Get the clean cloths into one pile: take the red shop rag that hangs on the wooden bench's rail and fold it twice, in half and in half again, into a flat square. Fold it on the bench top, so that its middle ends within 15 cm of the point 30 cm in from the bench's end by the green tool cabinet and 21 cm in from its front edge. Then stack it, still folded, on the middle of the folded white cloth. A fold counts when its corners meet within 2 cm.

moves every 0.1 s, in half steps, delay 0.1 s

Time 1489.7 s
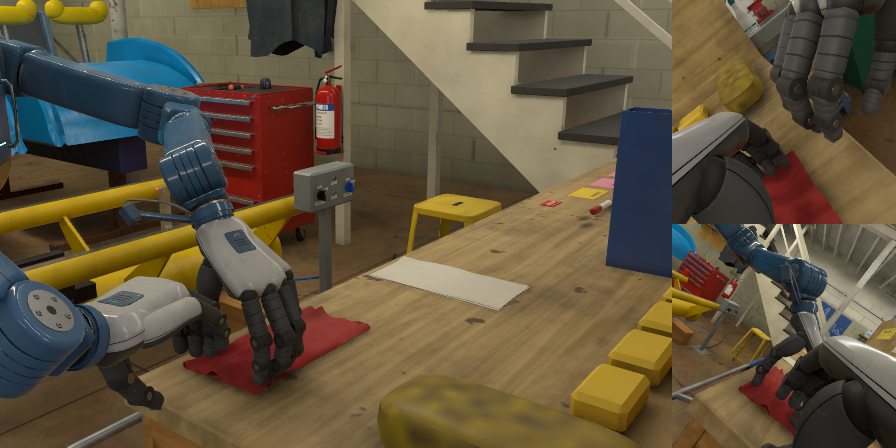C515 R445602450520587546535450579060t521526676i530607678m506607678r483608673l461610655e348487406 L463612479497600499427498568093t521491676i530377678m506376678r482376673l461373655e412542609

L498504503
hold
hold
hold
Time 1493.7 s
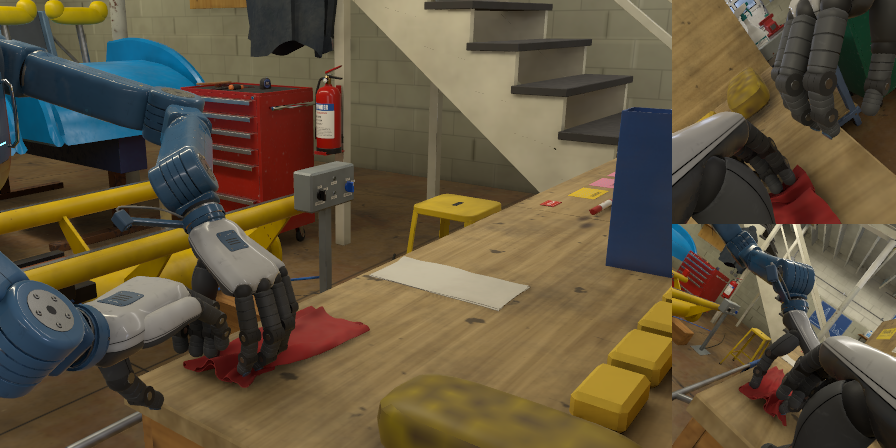C515 R445601450520587546535450579060t521526676i530607678m506607678r483608673l461610655e348487406 L462611480505600492426509567061t521491676i530409678m505408678r482408672l461405655e413543615

hold
Li500505500m500506501r499505501l499507500
Ll499505501
Li500505500m500506501r499505501l499506501
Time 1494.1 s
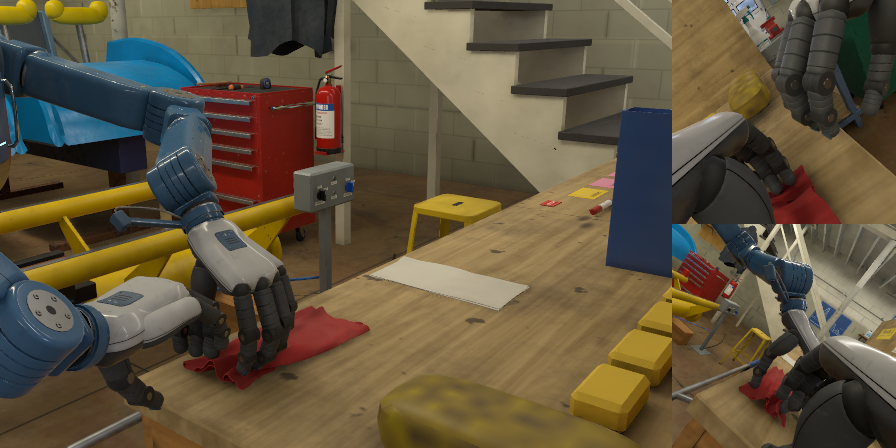C515 R444602450520587546535450579060t521526676i530607678m506607678r483608673l461610655e348488406 L462611480505599491427510567060t521491676i530410678m505409678r482408673l460406655e413543615

Li500505500m500506500r500506500l500506500
Li500505500m500507500r501506500l501508499
Li500505500m500507499r501507499l502507499
Li500505500m500505499r501506499
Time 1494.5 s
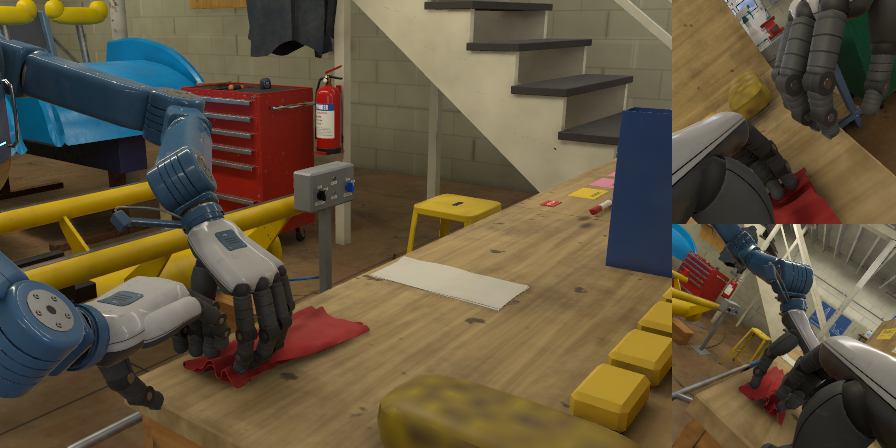C515 R444602450520587546535450579060t521526676i530607678m506607678r483608673l461610655e348488406 L462611480505599491427510567052t521491676i530417678m505418679r482416674l460415656e413543615

Li500505499
Li500503500
hold
hold
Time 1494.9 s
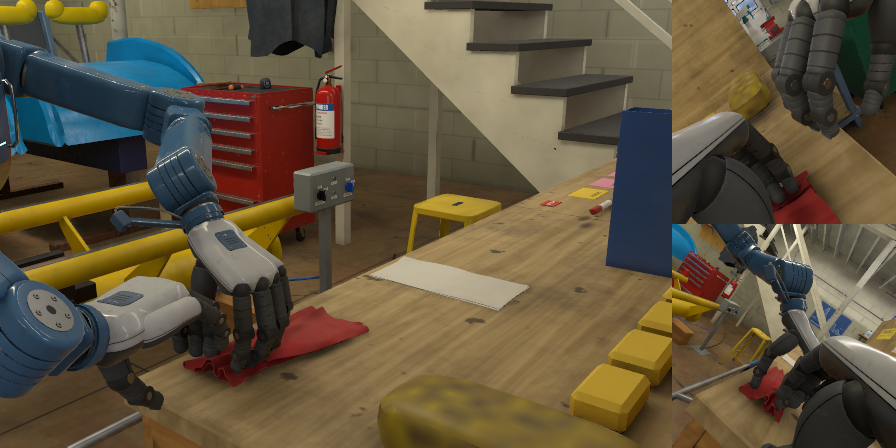C515 R444602450520587546535450579060t521526676i530607678m506607678r483608673l461610655e348488406 L462611480505599491427510567047t521491676i530422678m505423678r482422673l461419655e413543615

hold
L494498505
L491498509
L491498509
L490498507
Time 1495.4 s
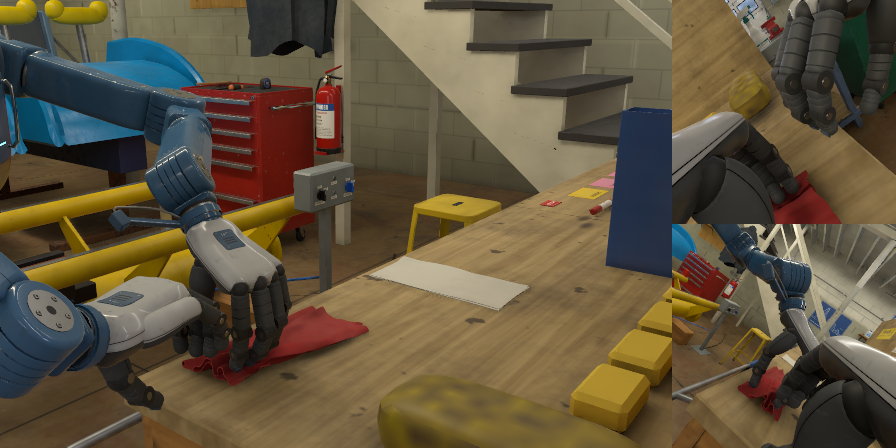C515 R445602450520587546535450579060t521526676i530607678m506607678r483608673l461610655e348488406 L461611481505599491426510567046t521490676i530422678m505423678r482422673l461419655e413544616

L489500509
L491500509
L494500505
hold
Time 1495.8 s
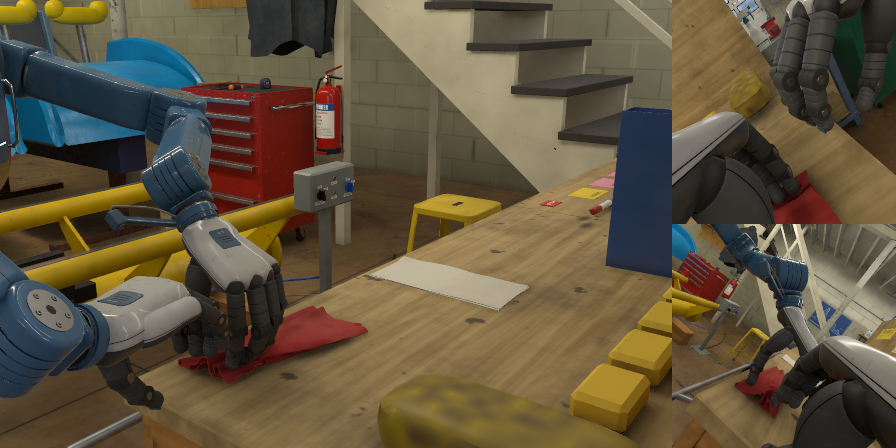C515 R444601450520587546535450579060t521526676i530607678m506607678r483608673l461610655e348488406 L460611482506599491426510567046t521490676i530422678m505423678r482422673l461419655e413544618

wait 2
Li500505498m501507496r501508496l503507497
hold
Lm501506496r501507496
Li499503498m500503497r500504497l502504498
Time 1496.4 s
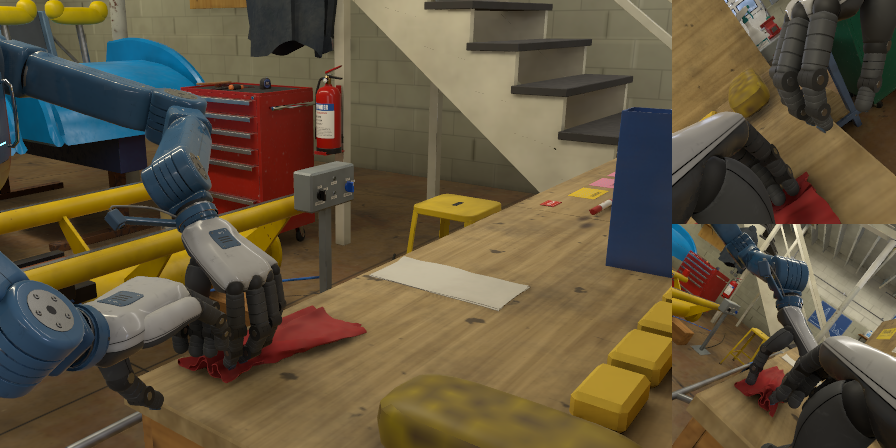C515 R445602450520587546535450579060t521526676i530607678m506607678r483608673l461610655e348488406 L460611482505599491426510567041t521490676i530426677m506428675r483428670l464425653e413544618

Lm500503497r500503497
Li500503498m500503497l501503498
Li500503498m500502497r501502497l501502498
Li500503498m500502497r501502497
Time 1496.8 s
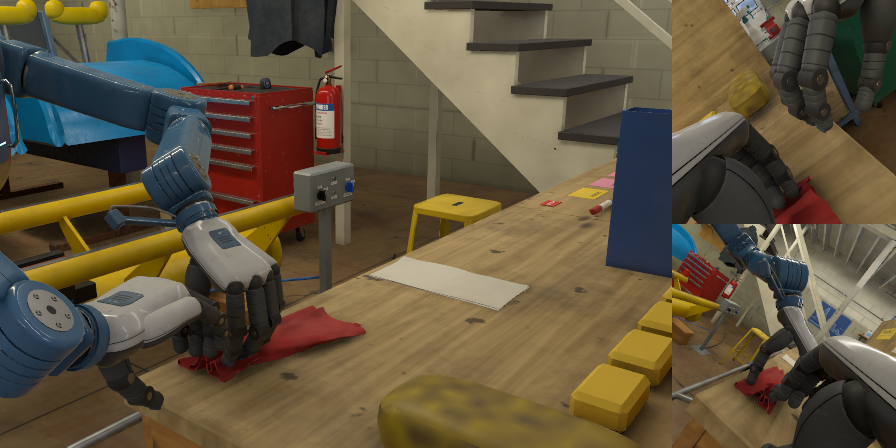C515 R444602450520587546535450579060t521526676i530607678m506607678r483608673l461610655e348488406 L460611482505599491426510567037t521489676i529430674m506432671r483433666l465429651e413544618

Li500503498m500502497l501502498
Li500503498r500501499
Li500503498
Li499502498
L498498503
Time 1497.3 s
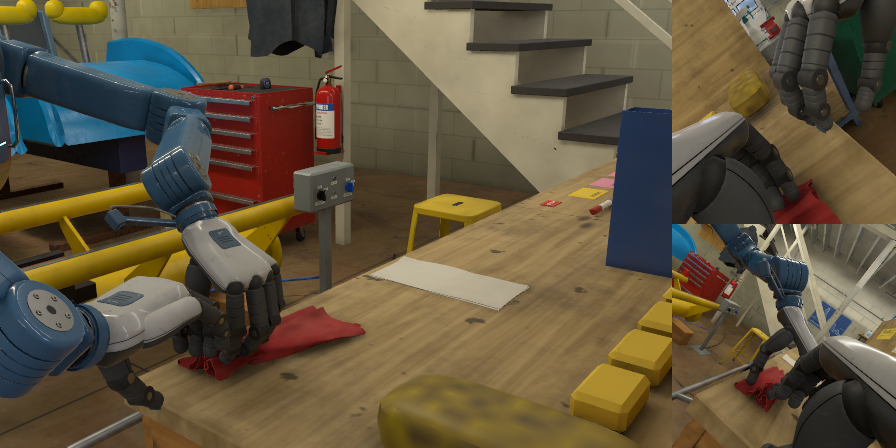C515 R445602450520587546535450579060t521526676i530607678m506607678r483608673l461610655e348488406 L460611482505599491426510567033t521489676i529435671m506435667r484435663l466431648e413544618

hold
L500502500505500504500
L501506498510500510500
L502508497511500513500
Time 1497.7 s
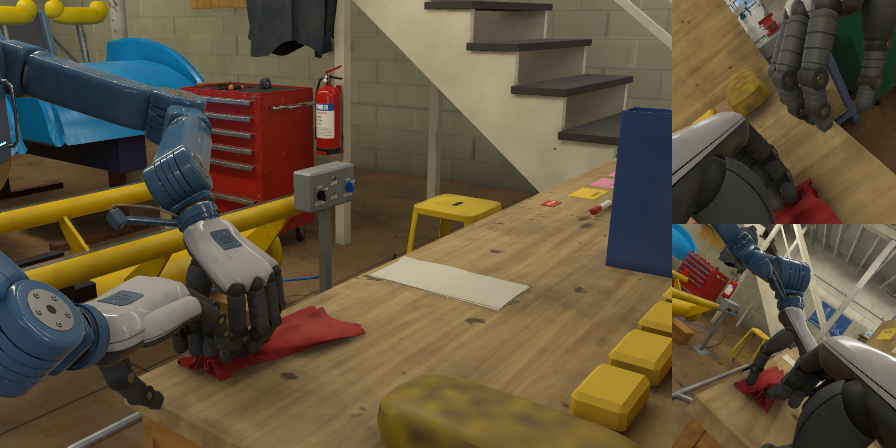C515 R444601450520587546535450579060t521526676i530607678m506607678r483608673l461610655e348488406 L460612482503600494426506567033t521490676i529436670m506435667r484435663l466431648e413544617

L501506498510502510500
L499504502
L496500502500500500500
hold
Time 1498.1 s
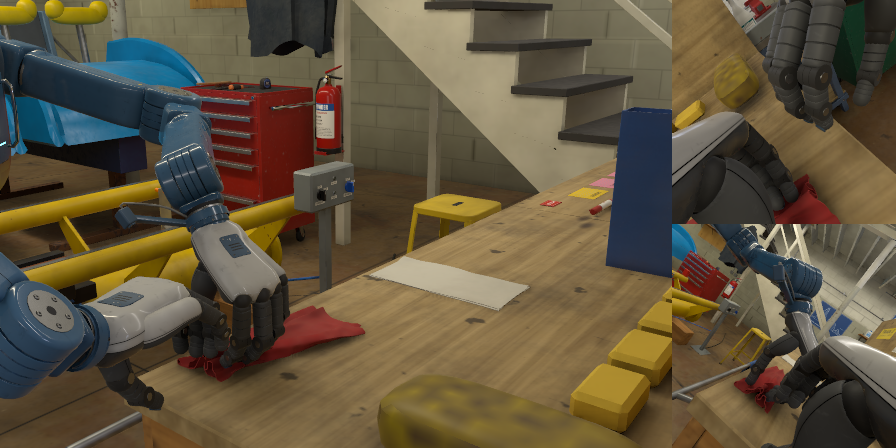C515 R445602450520587546535450579060t521526676i530607678m506607678r483608673l461610655e348487406 L460613481496600500427497568034t521490676i529436670m506435667r484435663l466431648e412542611

hold
hold
L500504500505500504500
L501508498510500510500
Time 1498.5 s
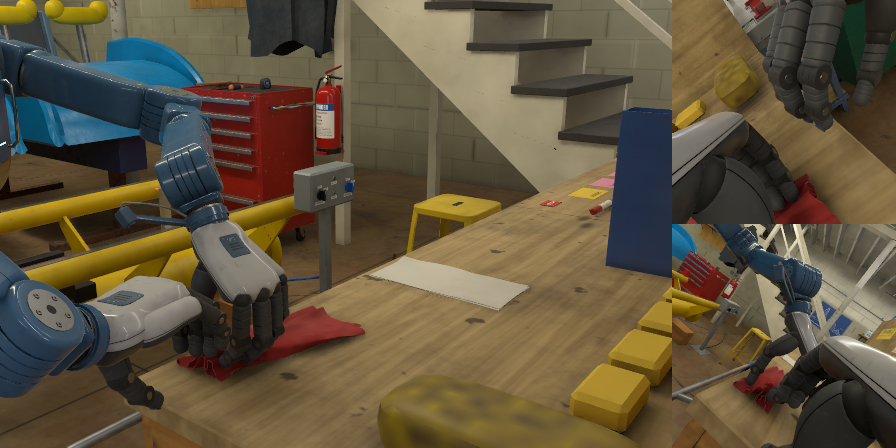C515 R445601450520587546535450579060t521526676i530607678m506607678r483608673l461610655e348487406 L460613482495600500427496568034t521490676i529436670m506435667r484435663l466431648e412542611

L501510498512500511500
L500510500509500509500
L499506502505500504500
hold
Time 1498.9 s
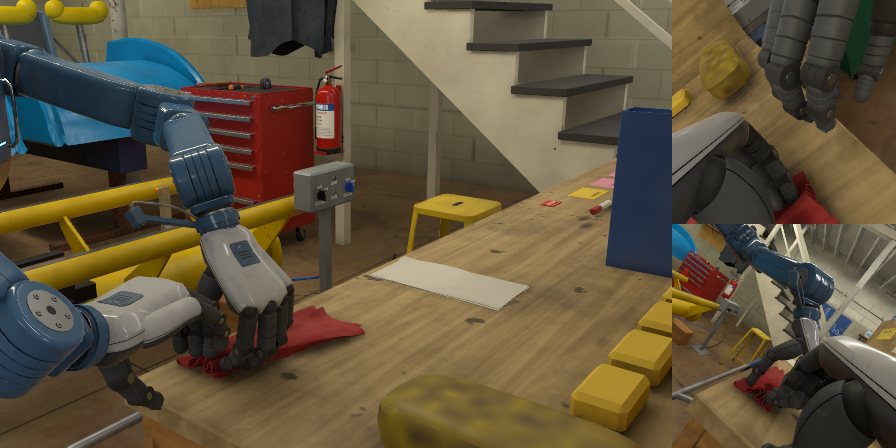C515 R445602450520587546535450579060t521526676i530607678m506607678r483608673l461610655e348488406 L460615481486599508428484567033t521490676i528438668m507435667r484435663l466431648e410541603

hold
hold
L496500505497500498500e501498498
L495498504495500496500
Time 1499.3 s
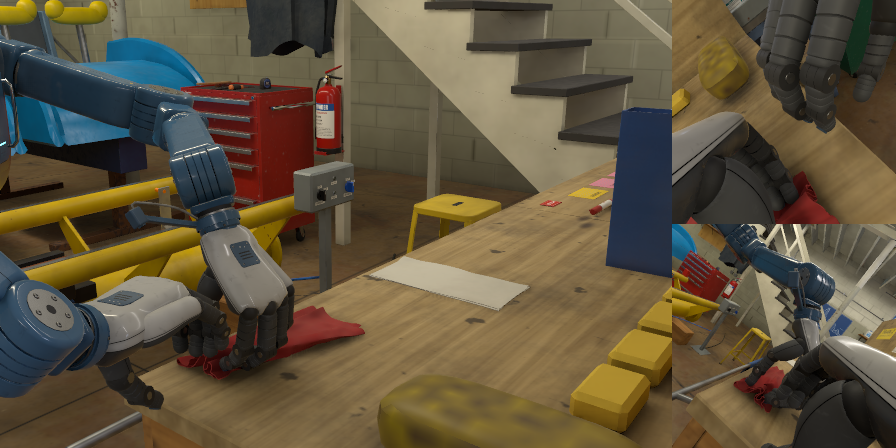C515 R444601450520587546535450579060t521526676i530607678m506607678r483608673l461610655e348488406 L460615481487599509428484567033t521490676i528438668m507435667r484435663l466431648e410541602

hold
hold
hold
hold
Li501496503m500495504r499495504l498496503
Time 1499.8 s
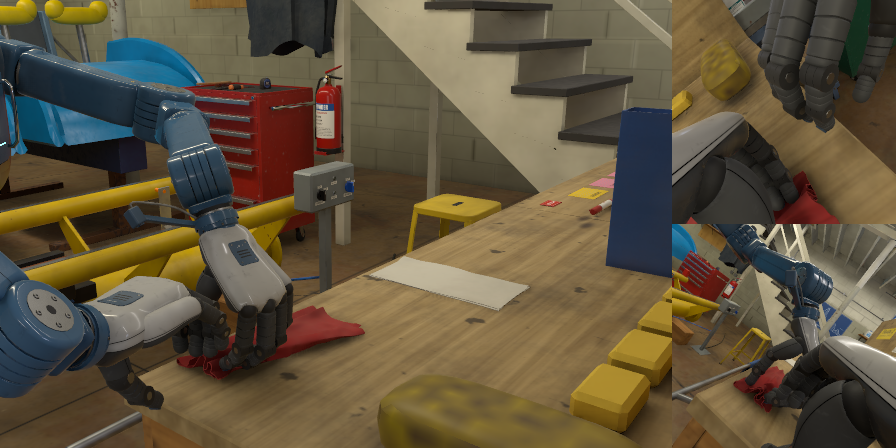C515 R444601450520587546535450579060t521526676i530607678m506607678r483608673l461610655e348487406 L460615481488599507427486567033t521490676i528437669m507435667r484435663l466431648e411540604

hold
L498500503m500496504l498496503
Li500495503m500496504r500498502l499497502
Li500495503
hold
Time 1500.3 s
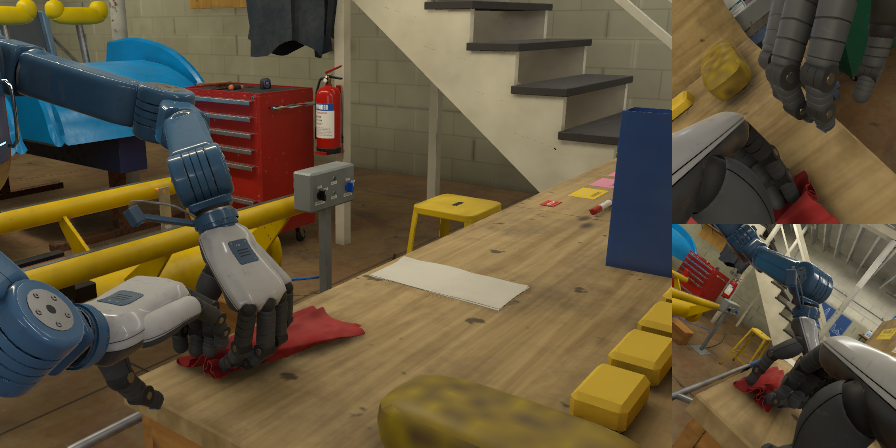C515 R444601450520587546535450579060t521526676i530607678m506607678r483608673l461610655e348488406 L460614481488599507427486567035t521491676i529436671m507433670r483430667l464426652e411540604

Li501495503
Li501494503
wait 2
L498500503495500494500
L496496505489500487500
L496498505
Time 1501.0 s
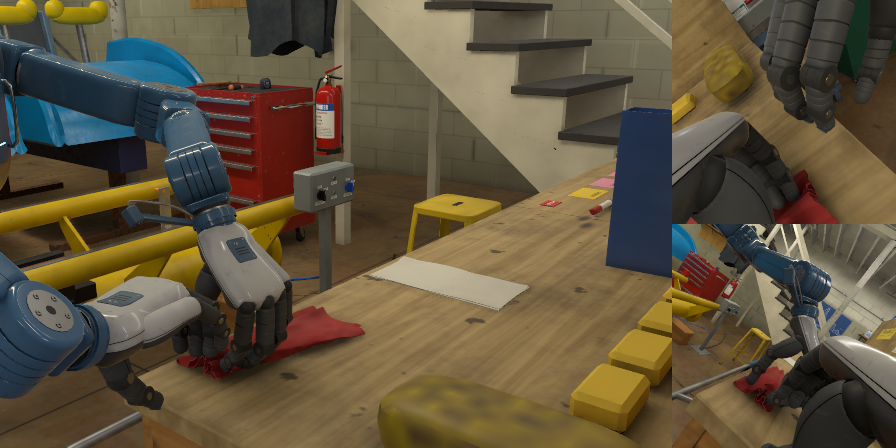C515 R444602450520587546535450579060t521526676i530607678m506607678r483608673l461610655e348488406 L460614481491599505427490568037t521491676i529434672m507432671r484430668l464426652e411540606

hold
hold
hold
Li500492503m499491505r499491504l497492503
hold
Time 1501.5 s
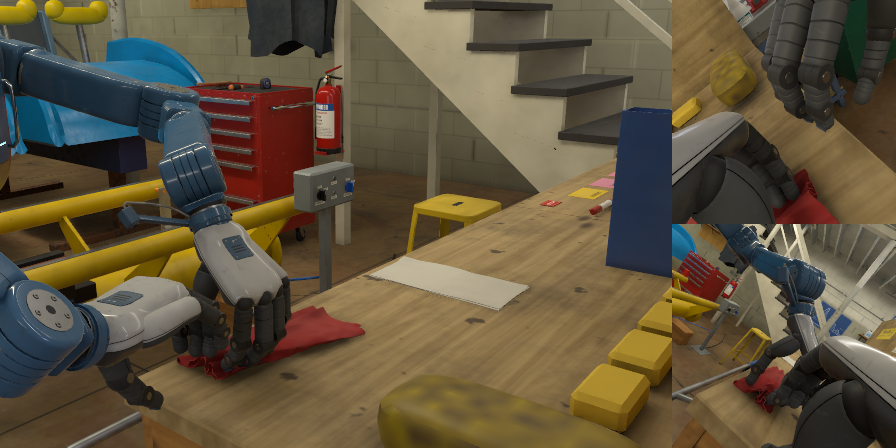C515 R444601450520587546535450579060t521526676i530607678m506607678r483608673l461610655e348488406 L460614481493600503427493568038t521491676i529432673m507431672r484430668l464426652e412540609

Lr499493504
hold
hold
Lm500494504
hold
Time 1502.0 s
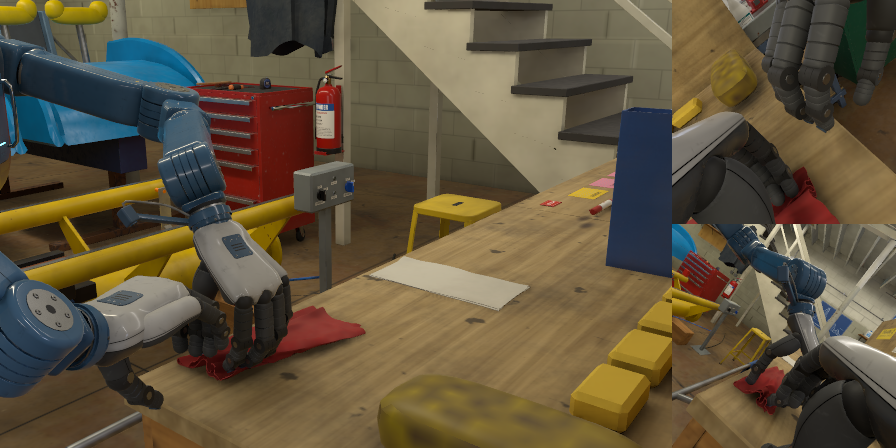C515 R444601450520587546535450579060t521526676i530607678m506607678r483608673l461610655e348488406 L460613482494600503427494568042t521491676i529428674m506427674r483422672l461418655e412540609

hold
Li500497502
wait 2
L496504502495500496500i501495502
L495502504492498494500
L495502504494500495500i501495502
L498502503i500496502r500499500
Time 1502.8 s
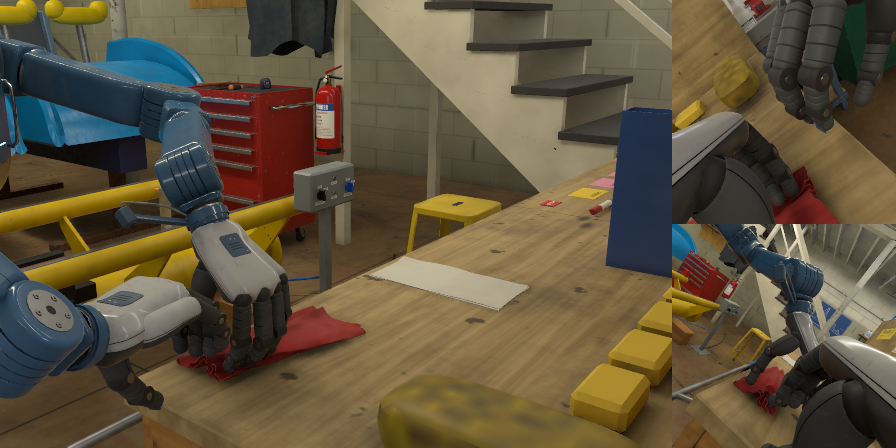C515 R444602450520587546535450579060t521526676i530607678m506607678r483608673l461610655e348488406 L460613481496600500426497568043t521491676i530426675m506426675r482421673l461418655e412541611

hold
Li500496502
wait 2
Li500495500m500494500r501495499l501495500
hold
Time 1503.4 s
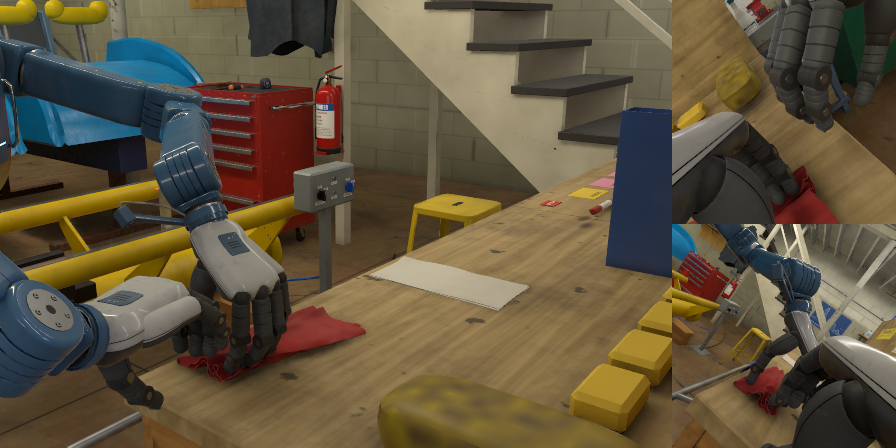C515 R444601450520587546535450579060t521526676i530607678m506607678r483608673l461610655e348488406 L460613482497600499427498568045t521491676i529425677m506425676r482420673l461418655e413541612

Li500495500m500494500r500495499l501494500
Li500494501m500492502r499493501l500494500
Li500493501m500491502r499492501l500494500
Li500492502m499491503l499494500
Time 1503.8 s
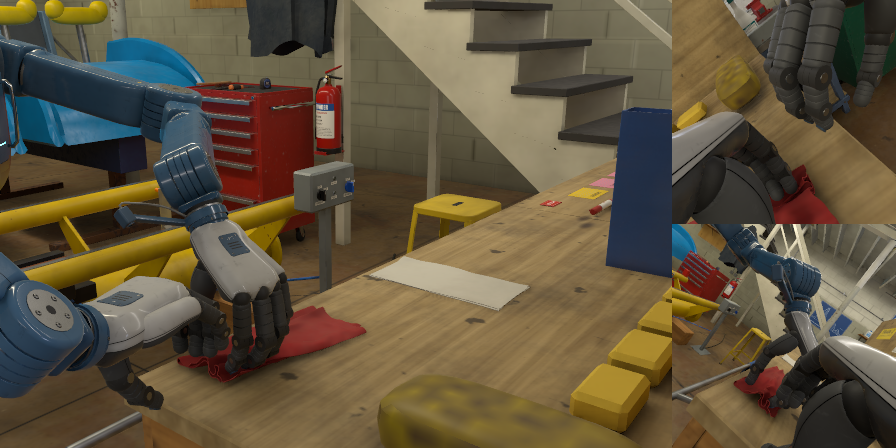C515 R444601450520587546535450579060t521526676i530607678m506607678r483608673l461610655e348488406 L460613482497600499427498568049t521491676i529422676m506419675r483413672l462410655e413541612

Li500491502m499491503
Li501491502
Li501491502
hold
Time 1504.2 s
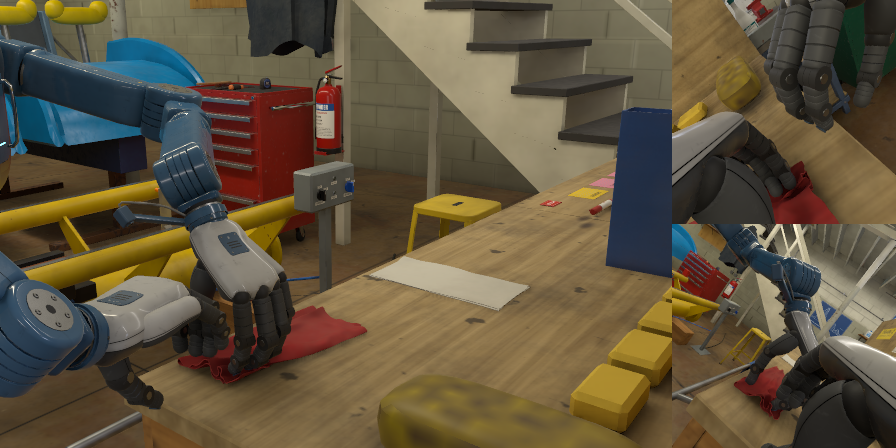C515 R444601450520587546535450579060t521526676i530607678m506607678r483608673l461610655e348488406 L460612482497600499427499568056t521491676i529415677m506413676r482408672l461405655e413541612

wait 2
Li500493500m500492501r500493500l501490500
hold
Li500493500m500492501r500493500l500491500
Li500490501m500491502r500492500l499495500
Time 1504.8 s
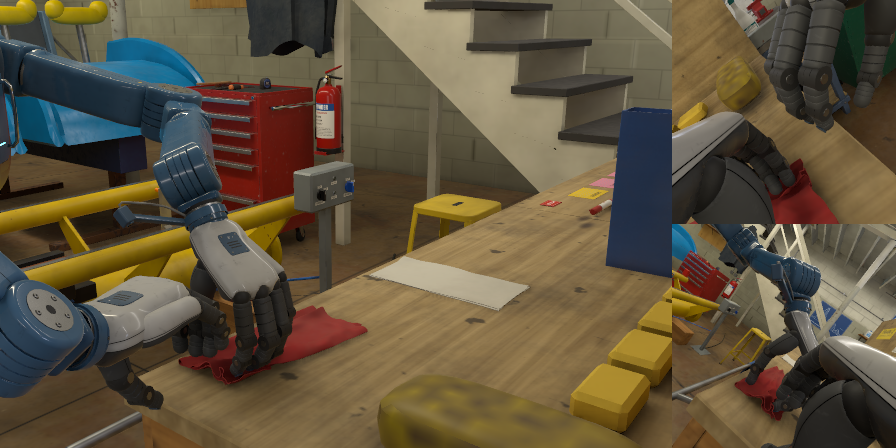C515 R444601450520587546535450579060t521526676i530607678m506607678r483608673l461610655e348488406 L460613482497600499427499568060t521491676i529410676m506409675r482403672l462397655e413541612

Li500490502m500490502
Li500489502m500490502
Lm500491502
hold
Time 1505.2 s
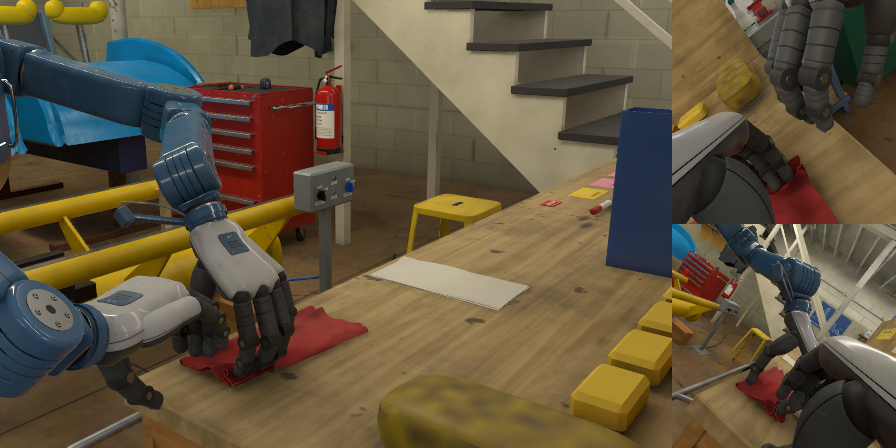C515 R444601450520587546535450579060t521526676i530607678m506607678r483608673l461610655e348488406 L460612481497600499427499568067t521490676i529403677m506402676r482395672l461392655e413541612

hold
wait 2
L500506500
L504506498
L507506493
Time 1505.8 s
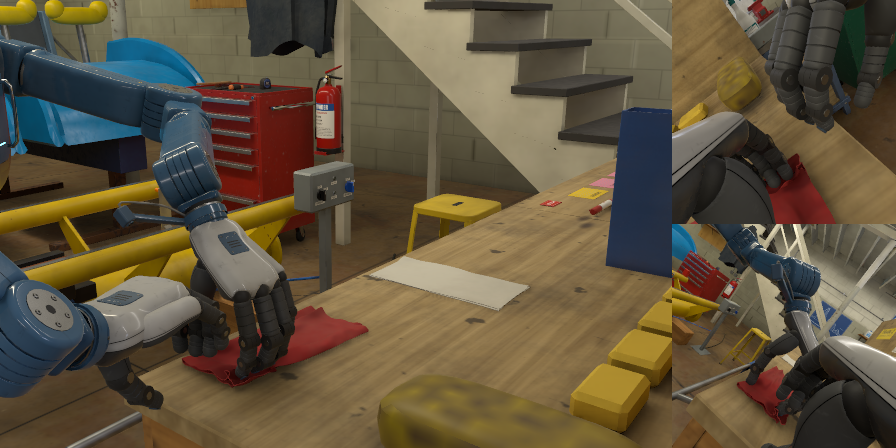C515 R444601450520587546535450579060t521526676i530607678m506607678r483608673l461610655e348488406 L460612481497600498427499568069t521490676i529400677m506400676r482395672l461392655e413541612

L510506493
L511506491
L511506491
L511506491
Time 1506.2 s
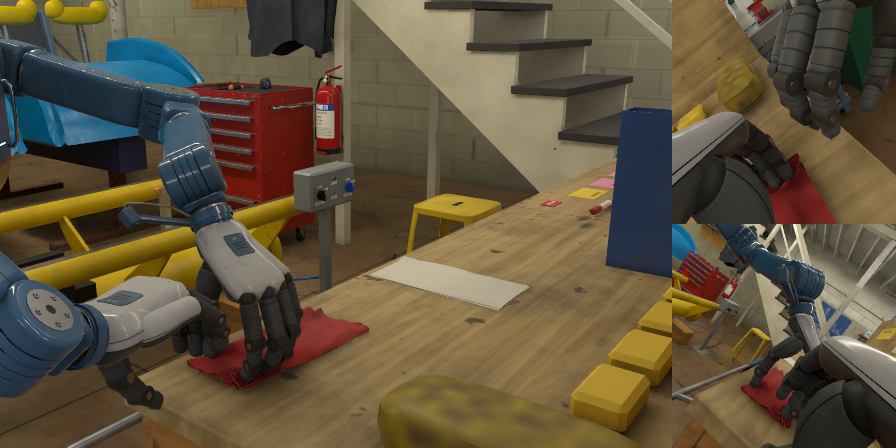C515 R444601450520587546535450579060t521526676i530607678m506607678r483608673l461610655e348488406 L463612479497600499427499568069t521490676i529400677m506400676r482395672l461392655e412541609

L510506493
L509506494
L507506497
L503506500
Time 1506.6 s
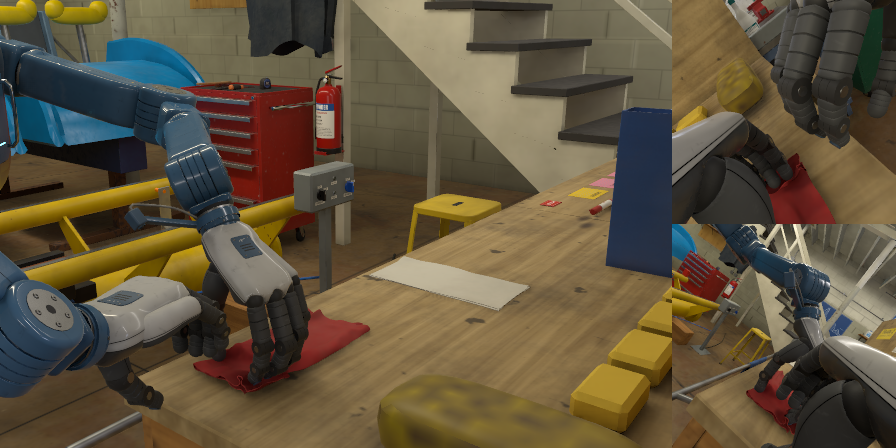C515 R444601450520587546535450579060t521526676i530607678m506607678r483608673l461610655e348488406 L465612477497600499427499568069t521490676i529400677m506400676r482395672l461392655e411541605

hold
hold
L499504502505498504500
L500500500509500509500
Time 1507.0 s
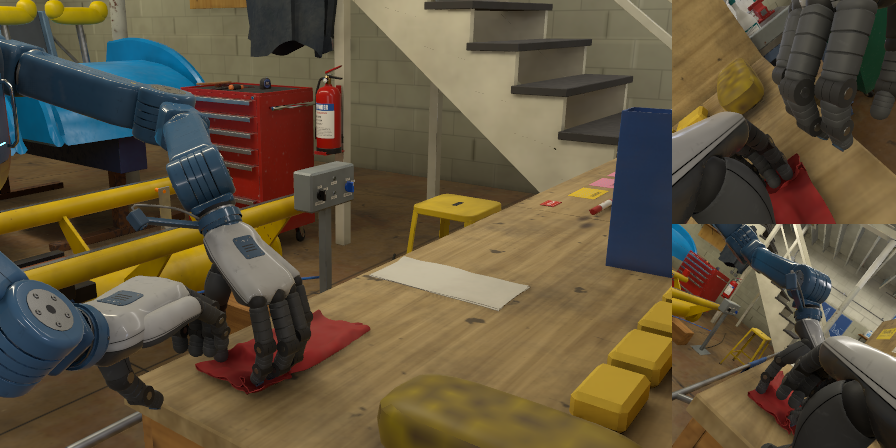C515 R444601450520587546535450579060t521526676i530607678m506607678r483608673l461610655e348488406 L466612477497600498427499568069t521490676i529400677m506400676r482395672l461392655e411541605

hold
hold
hold
hold
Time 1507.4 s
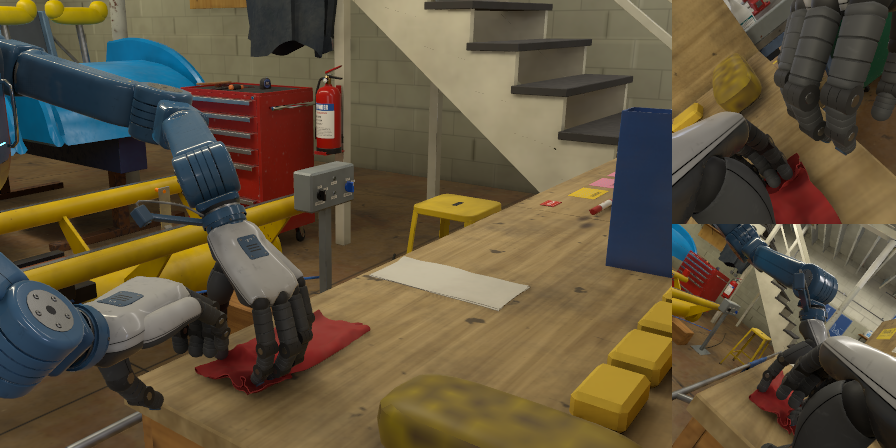C515 R444602450520587546535450579060t521526676i530607678m506607678r483608673l461610655e348488406 L466612477494600502427494568070t521491676i529399678m506399676r482395672l461392655e410539602

L498504503t503483500
Lt503479500
Lt503480500
Lt502485500
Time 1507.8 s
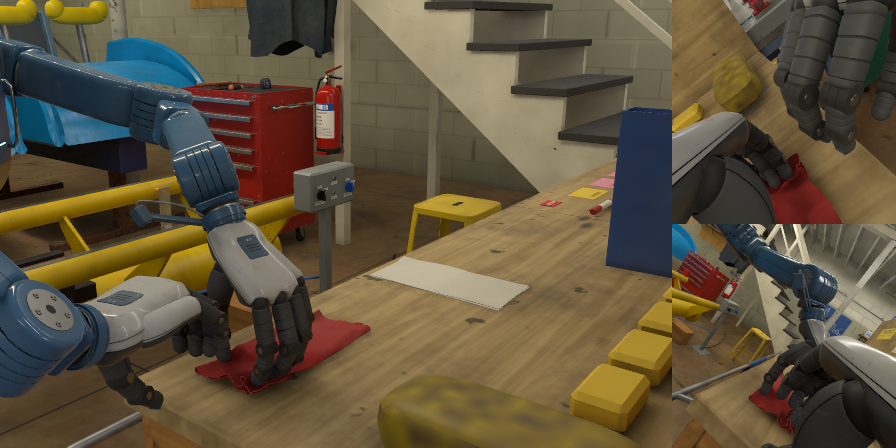C515 R444601450520587546535450579060t521526676i530607678m506607678r483608673l461610655e348488406 L466612477494600502427494568057t523477677i529399678m506399677r482395672l461392655e410539602

hold
hold
hold
hold
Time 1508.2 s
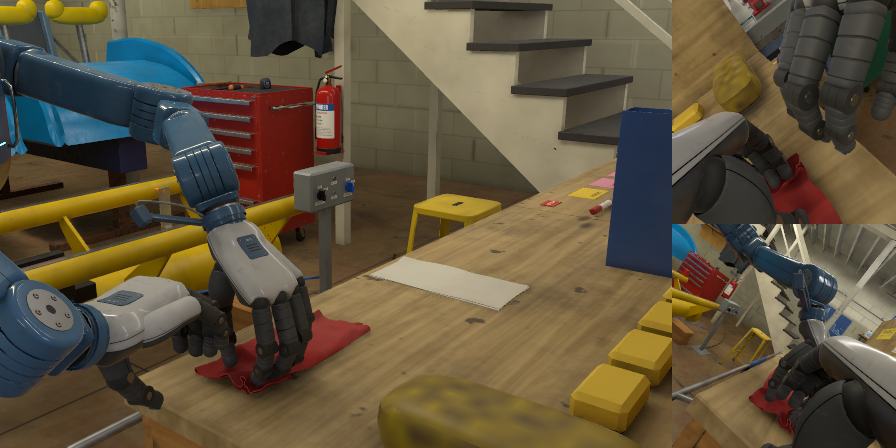C515 R444601450520587546535450579060t521526676i530607678m506607678r483608673l461610655e348488406 L466612477494600502427494568043t525463677i529399678m506399677r482395672l461392655e410539602

hold
L496508505496498495500
L495510506491498491500
L495510506493500493500
hold
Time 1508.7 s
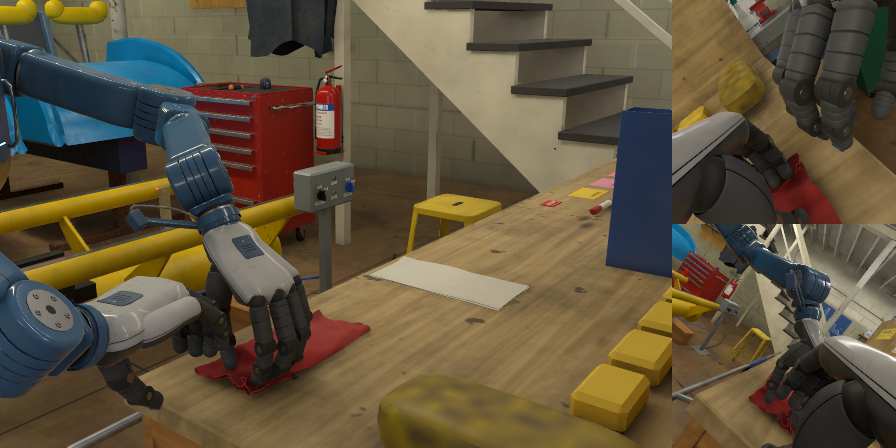C515 R444601450520587546535450579060t521526676i530607678m506607678r483608673l461610655e348488406 L466612477498600498426500568043t526462677i529398678m506399677r482395672l461392655e411541605

hold
L499508502
hold
hold
Lt498515500
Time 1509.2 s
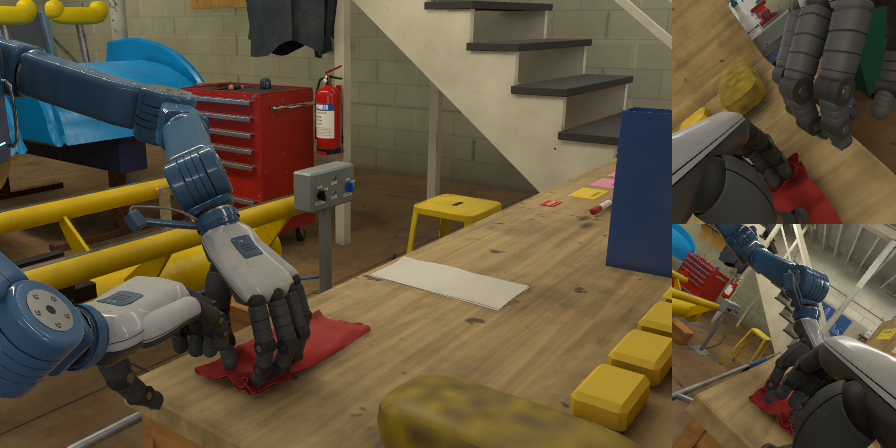C515 R444601450520587546535450579060t521526676i530607678m506607678r483608673l461610655e348488406 L466612477499600498426501568043t526462676i529397678m506398677r482395672l461392655e411541606

Lt497518500
hold
hold
hold
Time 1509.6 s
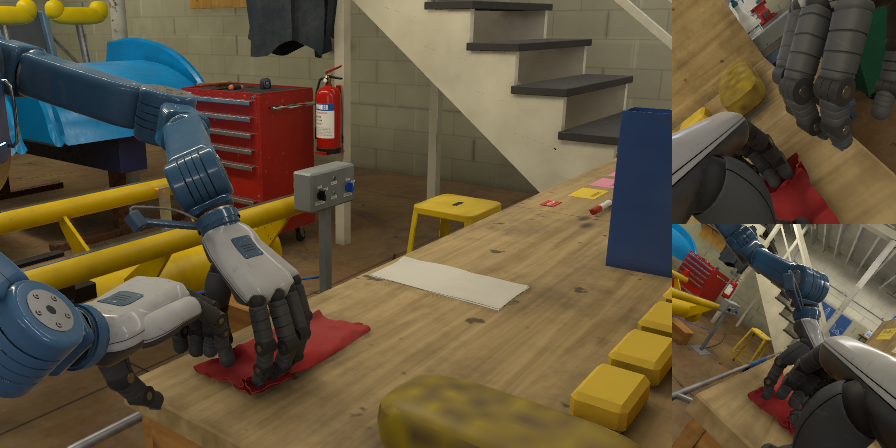C515 R444601450520587546535450579060t521526676i530607678m506607678r483608673l461610655e348488406 L466612477499600497426501568054t524474676i529398678m506398677r482395672l461392655e411541606

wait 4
L496504502
L496502502
hold
hold
hold
L498502503
Lt498516500
hold
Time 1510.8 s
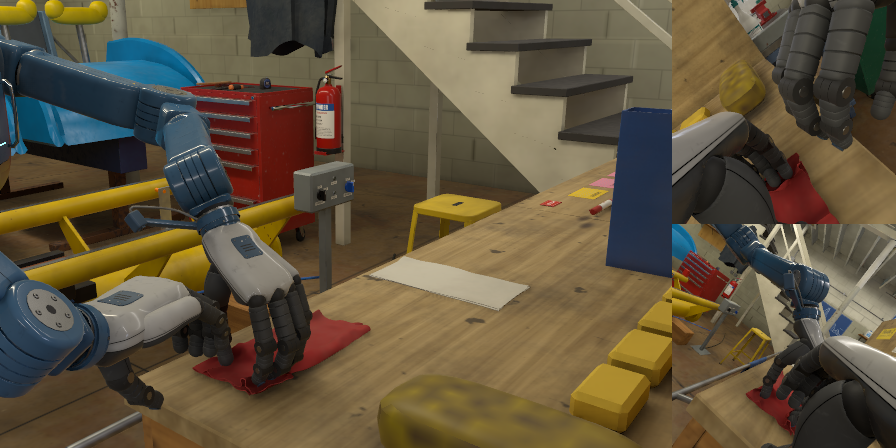C515 R444601450520587546535450579060t521526676i530607678m506607678r483608673l461610655e348488406 L466612477499600498426501568058t523477676i529398678m506398677r482395672l461392655e411541606

Lt498515500
Lt499509500
hold
hold
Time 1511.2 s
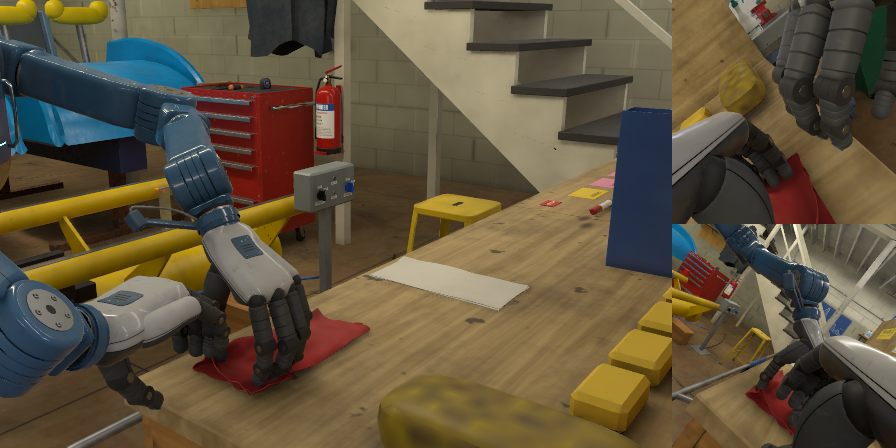C515 R444601450520587546535450579060t521526676i530607678m506607678r483608673l461610655e348488406 L466612477499600497426501568075t521494676i529398678m506397677r482395672l461392655e411541606

Lt500502500
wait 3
Lt499500502
Lt499501502
Lt499503502
Lt498509500
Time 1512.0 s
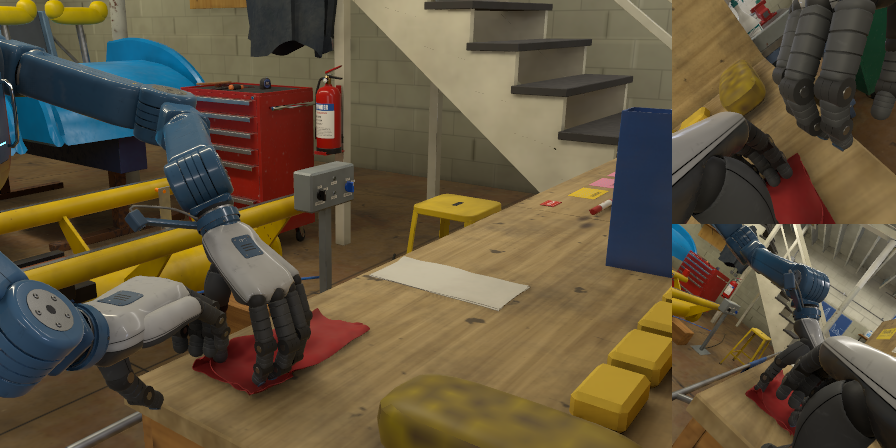C515 R444601450520587546535450579060t521526676i530607678m506607678r483608673l461610655e348488406 L466612477498600498426500568075t520493678i529397678m506397677r482395672l461392655e411541606

Lt498513499
Lt497517497
Lt498517496
hold
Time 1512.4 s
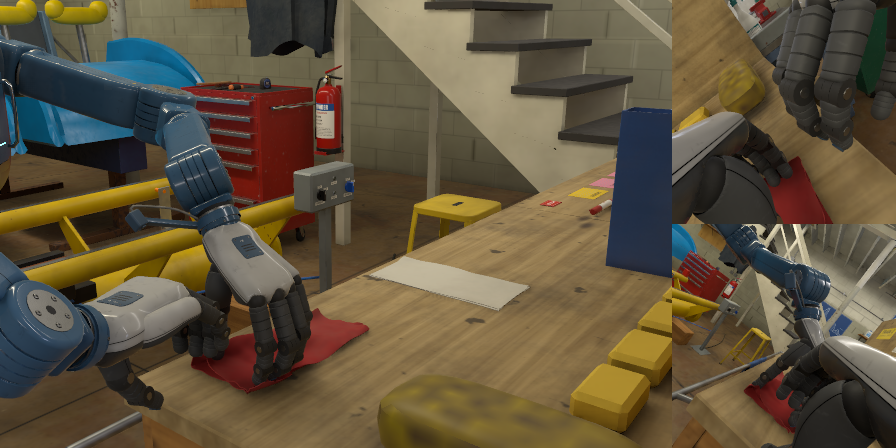C515 R444602450520587546535450579060t521526676i530607678m506607678r483608673l461610655e348488406 L466612477498600498426500568088t518507677i529397678m506397677r482395672l461392655e411541605

hold
hold
hold
L498498503e497496490
L498494503e498494489
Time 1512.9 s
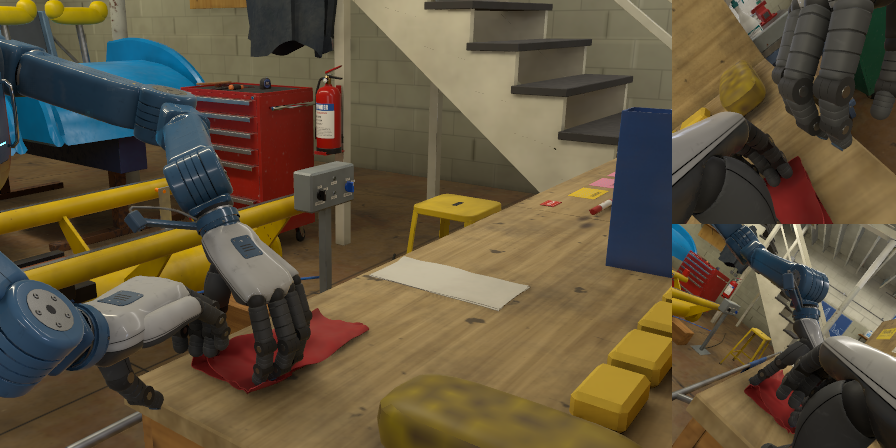C515 R444601450520587546535450579060t521526676i530607678m506607678r483608673l461610655e348488406 L466612477499600497426501568096t517515675i529397678m506397677r482395672l461392655e411541606

L498486506e499494492
L500474510e501490498
L507462517
L515456528
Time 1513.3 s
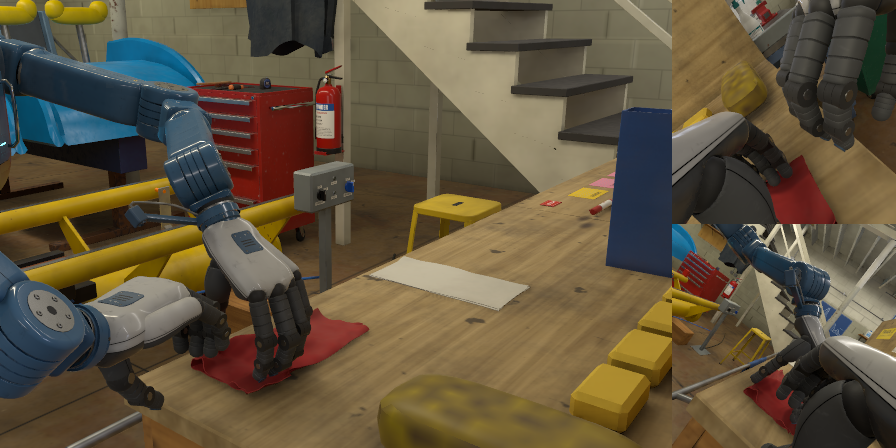C515 R445602450520587546535450579060t521526676i530607678m506607678r483608673l461610655e348487406 L466610478499600497426501568097t517515675i529397678m506396678r482395672l461392655e412539607

L524456539
L534464549500502500500
L544476562500504500500
L551486569502504501500e509494539
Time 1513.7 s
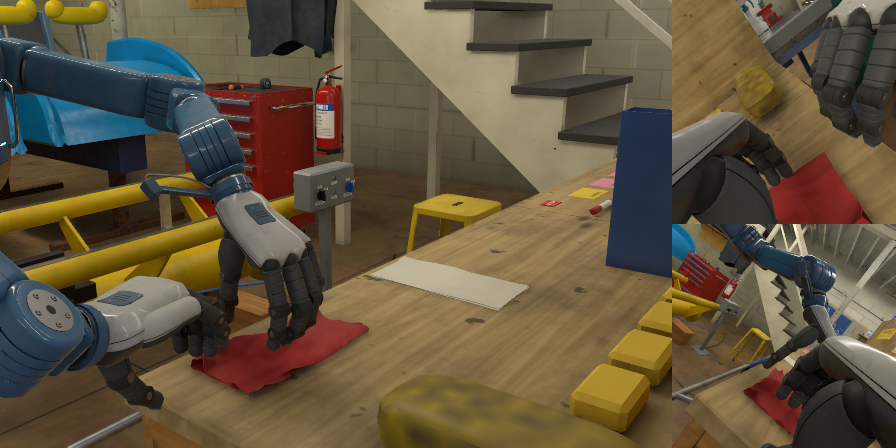C515 R444601450520587546535450579060t521526676i530607678m506607678r483608673l461610655e348487406 L472601485499600497427501568097t517515675i529397678m506396678r482395672l461392655e415535615

L557492575502504501500e509494539
L558492576501506498500e508498540
L556496577501506498500e505502541
L553496573501504498500
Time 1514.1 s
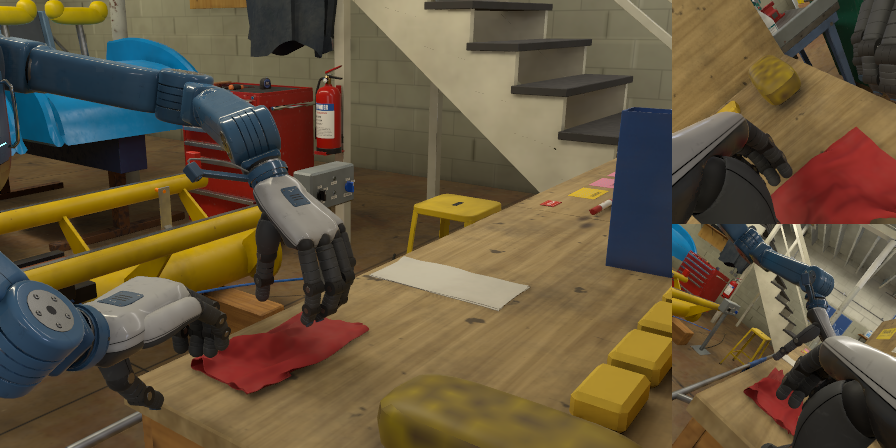C515 R445602450520587546535450579060t521526676i530607678m506607678r483608673l461610655e348488406 L484600501500600499430501571097t517515675i529396678m506396678r482395672l461392655e417534626

L548502564
L539506552
L526506539500500500500
L515502523
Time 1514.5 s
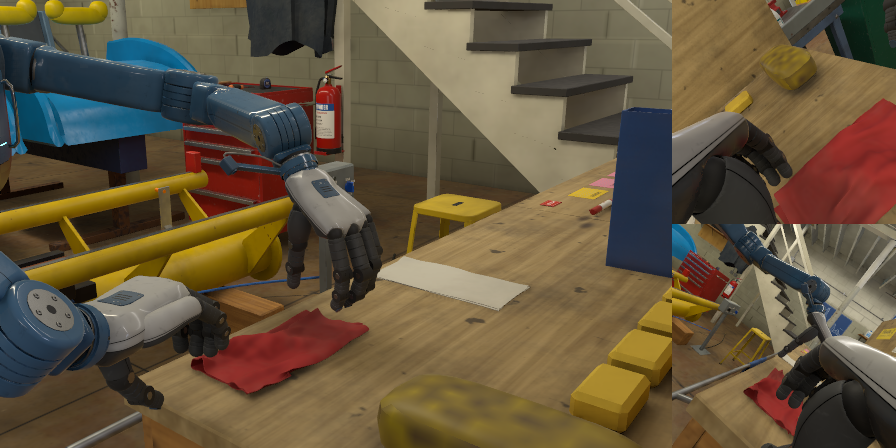C515 R445601450520587546535450579060t521526676i530607678m506607678r483608673l461610655e348488406 L494600515500600499431501572097t517515675i529396678m506396678r482395672l461392655e418535634

L505500511
hold
hold
R498490506499504502500 Lt505495502i500496500m500497500r500497500l500497500
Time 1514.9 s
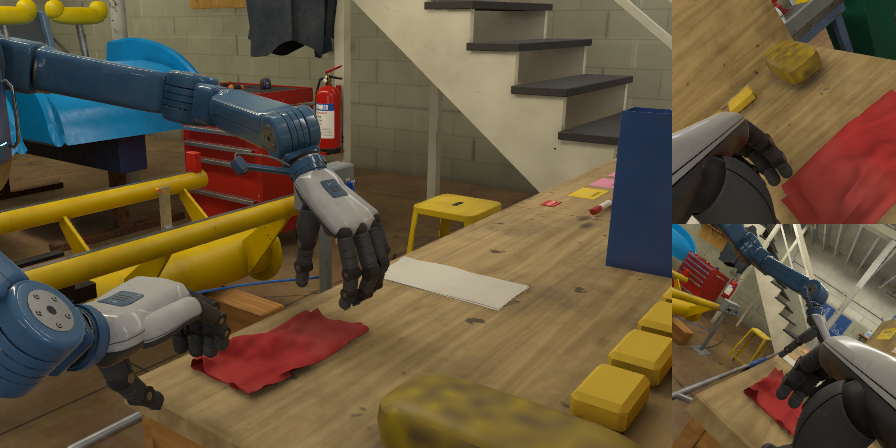C515 R445602450520587546535450579060t521526676i530607678m506607678r483608673l461610655e348488406 L497601518500600499431501573097t517515675i529396678m506396678r482395672l461392655e418535636

R500482510498510503500 Lt505491502
R503472512496518505500 L498496503t504489501r500498500
R504468515497526508500 Lt501489500
R507472517497530510500 Lt500490499
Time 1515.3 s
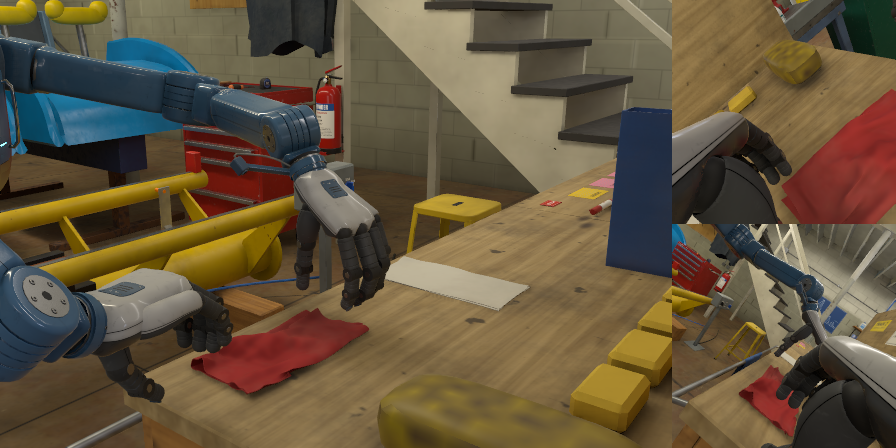C515 R445599451521588543542452577060t521526676i530607678m506607678r483608673l461610655e347482407 L497601518500600499431501573092t522506677i529393678m506393678r482392672l461390655e418535636

R509482519496532512500 Lt500490500
R509492519495532511500 Lt500490500
R510496517496532509500 Lt500490500
R510496517496532509500 Lt499489500
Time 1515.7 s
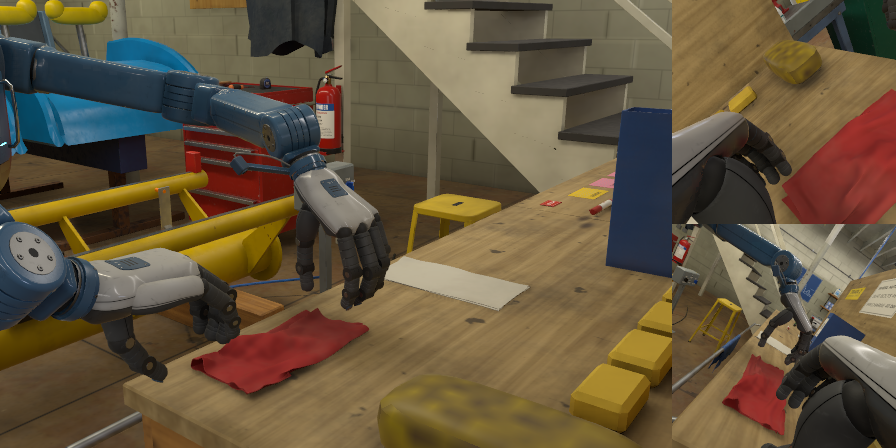C515 R448595454523591535564459565060t521526676i530607678m506607678r483608673l461610655e343473409 L497601518500600499431501573079t522493677i529393678m506393678r482392672l461390655e418535636

R509496519496534509500 Lt499489500
R510496520496534509500 Lt500489500
R510496520496532509500 Lt500493500
R510496517494530508500 Lt500494500
